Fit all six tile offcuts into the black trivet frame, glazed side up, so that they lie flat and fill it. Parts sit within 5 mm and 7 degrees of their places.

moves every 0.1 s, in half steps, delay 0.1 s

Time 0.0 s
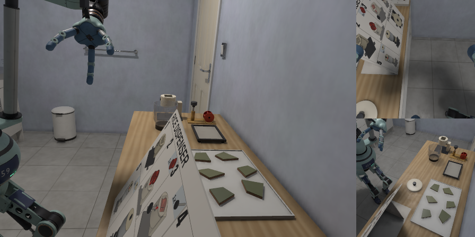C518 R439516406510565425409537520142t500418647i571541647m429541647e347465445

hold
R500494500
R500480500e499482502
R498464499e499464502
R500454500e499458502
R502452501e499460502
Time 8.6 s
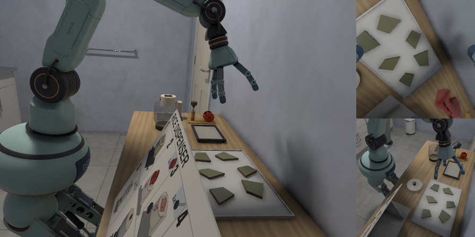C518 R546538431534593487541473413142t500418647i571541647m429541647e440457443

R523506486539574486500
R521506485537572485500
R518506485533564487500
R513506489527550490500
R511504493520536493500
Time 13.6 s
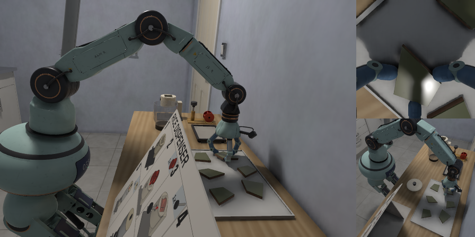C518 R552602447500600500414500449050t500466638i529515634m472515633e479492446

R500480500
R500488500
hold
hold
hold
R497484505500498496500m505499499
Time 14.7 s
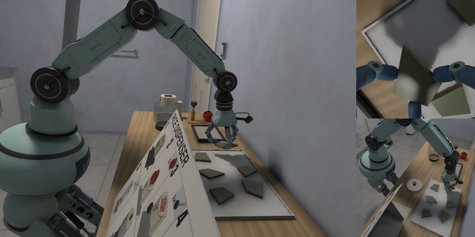C518 R550591453515599501422513439049t500467637i529516634m471515634e470479448

R462484594493440480500i495497499
R461494600491434495500
R465506598490436513500
R473516589489442526500
R479524571490454532500i495498498
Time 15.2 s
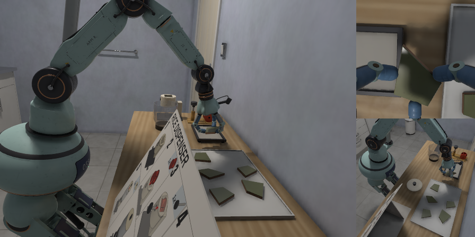C518 R541588478524597508469515406049t500467638i529516634m472515634e461472457

R483528553494466534500
R489528531496478526500
R493526519498486520500
R497520510498494511500m504499499
R498512503500498504500
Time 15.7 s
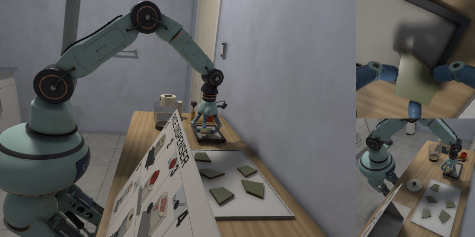C518 R537595491498600506495506400049t500467638i529516634m472515634e471484464

R500506500
hold
hold
hold
R501504503497502498500
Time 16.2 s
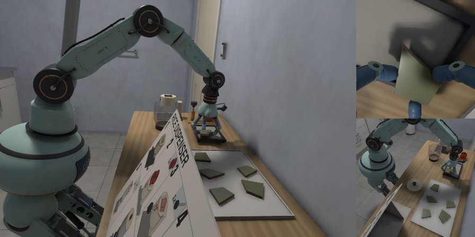C518 R536597492495600505497505400049t500467638i529516634m471515634e472485465

R500508507493504496500
R500510504495504497500
R499510502
R500510500
R500510500
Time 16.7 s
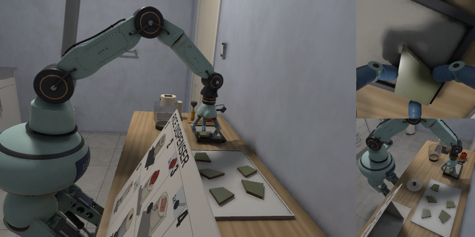C518 R536599493496600502495502400049t500467638i529516634m471515634e472486466

R501506498
Rt500503498i496499499m503499499
R500500500t500501500i499499500m501500500
R499498502t500498501i501500501m499501501
R499494502t500496504i503501504m497501504
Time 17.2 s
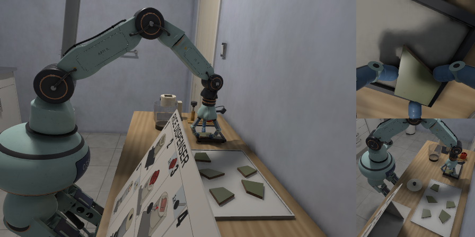C518 R536601492496600502495502400050t500467637i529516635m471516634e473487466

R500490500t500495505i503502505m496502505
R500486500m497502505
R500486500t500498501i501502503
Rt500499499i501501501m500501501
Rt500500498m500501500
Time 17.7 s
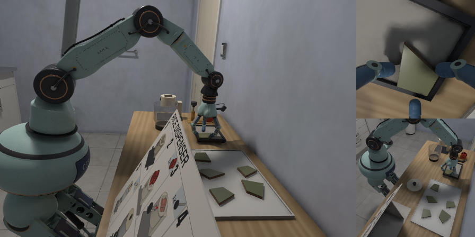C518 R536598493497600502495502400060t500462643i533518640m467518640e472486466

hold
Rt500500499
R500498500
R501484494500496496500
R502472485502492489500t500495505i504503505m496503505
R506468471505484480500
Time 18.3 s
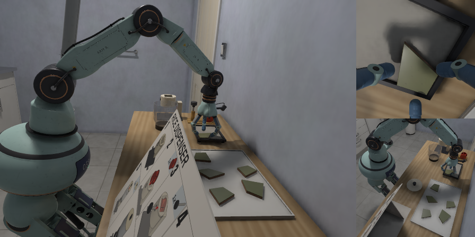C518 R537596492498600502496502400061t500462641i534519640m467519640e471484465

R513468454506474471500i503502504m497502504
R518468434501462463500
R522470416494452459500m500500501
R526474406486448461500
R530480404480446467500
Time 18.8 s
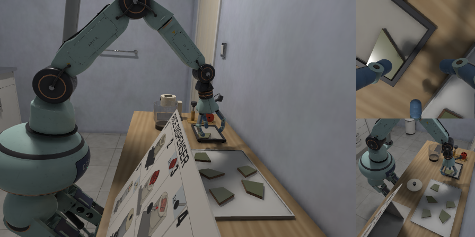C518 R541588477525597507526500403071t500456646i538522646m462522646e461471456

R532484400473444475500
R535488395467442481500
R537492392465442488500
R537496392464444495500
R536500393462444501500
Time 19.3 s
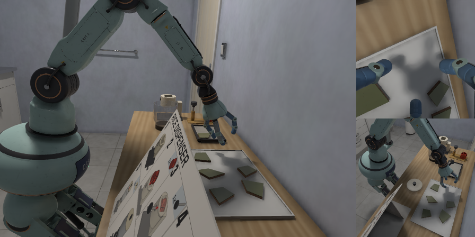C518 R549583452543590503565471430071t500457646i538522646m462522646e459468446

R537504392462442505500
R535506395468442514500
R535510395472442523500
R535518402479446532500
R534524411485448537500
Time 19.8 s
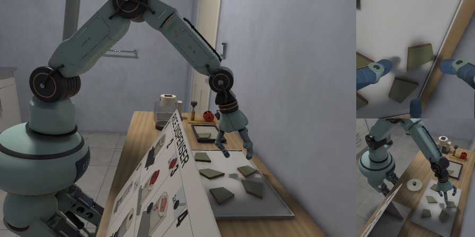C518 R559584419534594496593466491071t500457646i538522646m462522646e467477435

R532526423492456537500
R524526440499466532500
R516526461502478524500
R511526478501486514500
R507522488499492509500
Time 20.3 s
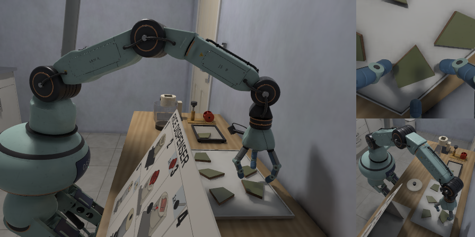C518 R565591401505600499596496528071t500457646i538522646m462522646e482502424

R502514497
R500508500
hold
R500500500502500501500
hold
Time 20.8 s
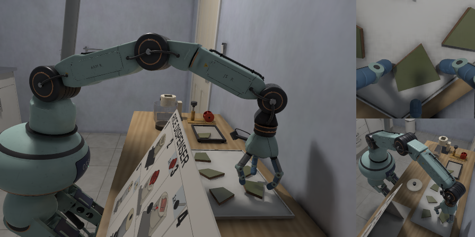C518 R566595399501600499595500532071t500457646i538522646m462522646e485509422

hold
R500512500
R499526497
R499534497
R500536500t500504496i495497494m504497494
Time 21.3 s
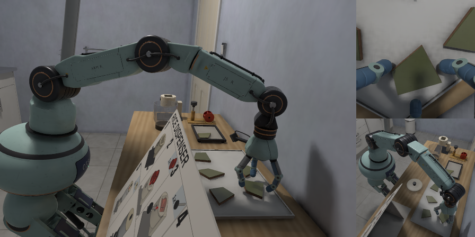C518 R566598399500600500595500532071t500457646i538522646m462522646e485511422

R499534502t500505494
R496534502t500505494i495498494m505498494
R501530503t500506494i496498494m505498494
Rt500506496i495497494m505497494
Ri495497495m505497495
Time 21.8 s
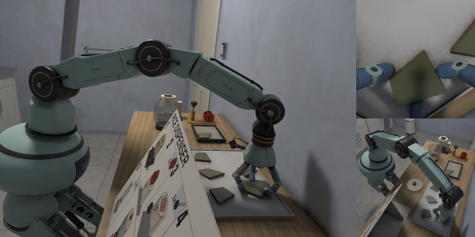C518 R565603398500600499595500532060t500460638i532519638m467519638e486514422

R503520502t500503502i498499500m502499500
Rt500503505i495497500m505497500
R503516502t500505505i494496500m507496500
R503508502
R505500503
